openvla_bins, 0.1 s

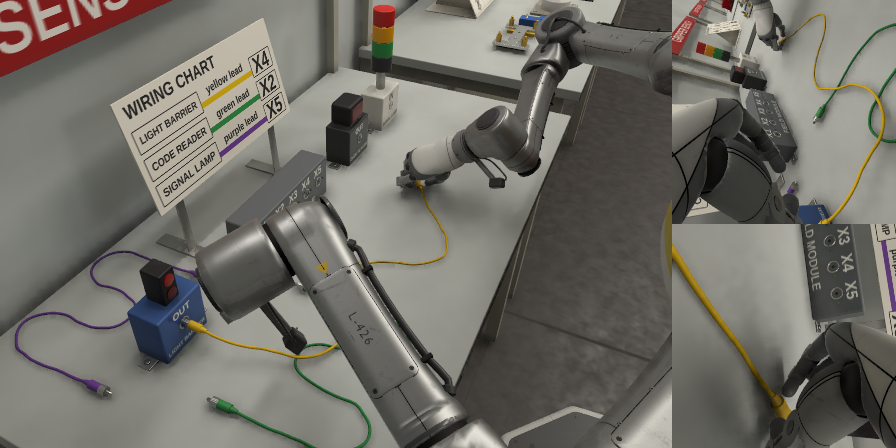R 177 -85 1265, -9 29 95, -99 10 -12, 12, tips 16 31 122, 18 70 123, 7 47 80, -11 43 71. L -121 100 789, -46 52 72, -46 56 -69, 12, tips 16 -31 122, 18 -71 124, 7 -47 80, -11 -43 71. Camera 731, 0 -78 -62

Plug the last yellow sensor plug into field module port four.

128 128 128 128 128 128 28 128 128 128 128 128 128 128 128 128 128 128 128 128 128 128 128 128 128 30 128 128 128 128 128 128 128 128 128 128 128 128
